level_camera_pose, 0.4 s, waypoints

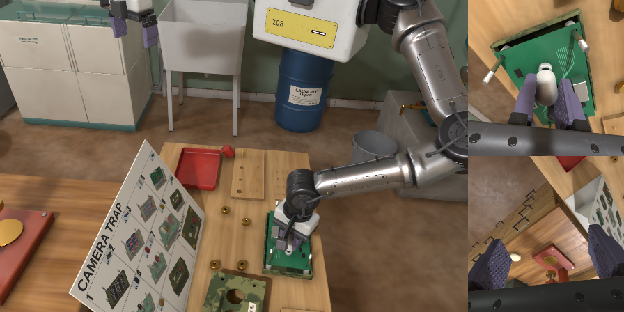R -233 331 872, 0 100 0, 84 0 -55, 94. L 175 718 563, 0 100 0, -79 0 62, 25. Base. Camera 803, 3 63 78, 100 -4 0
R442583468500600500584500445094 L544680391500600500421500562025 B500500500

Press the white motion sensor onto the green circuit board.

R442582468 L543681390500600500421500562019
